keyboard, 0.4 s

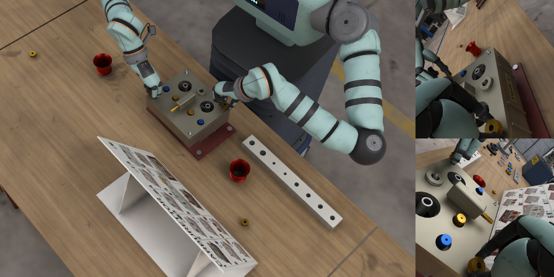R -77 1218 851, 0 100 0, 57 0 -82, 7, tips 10 25 104, 14 51 106, 5 38 58. L 117 1218 824, 0 100 0, 92 0 -40, 8, tips 13 -23 105, 13 -50 105, 5 -38 52. Base. Camera 2143, 5 86 50, 100 -6 0

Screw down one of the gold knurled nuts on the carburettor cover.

R> z7 thumb -2 -16 3 index -2 16 3 L> x8
